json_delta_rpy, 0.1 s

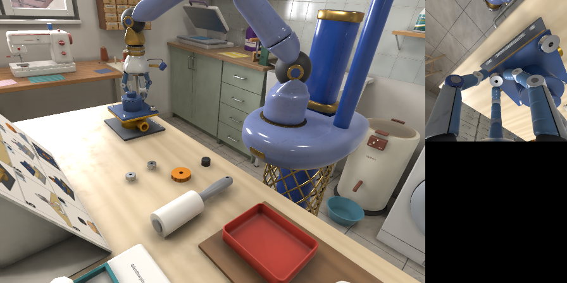R 398 -397 88, 0 0 -100, 94 34 0, 32, tips 0 -24 147, 21 12 146, -21 12 147. Base. Camera 801 448 410, -60 -64 -48, -75 65 6

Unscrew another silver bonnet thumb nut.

{"arm": {"grip": 0.17, "thumb": {"thumb_x": 0.0, "thumb_y": 3.0, "thumb_z": 0.0}, "index": {"index_x": -2.1, "index_y": -1.0, "index_z": 0.0}, "middle": {"middle_x": 2.5, "middle_y": -1.6, "middle_z": 0.0}}}
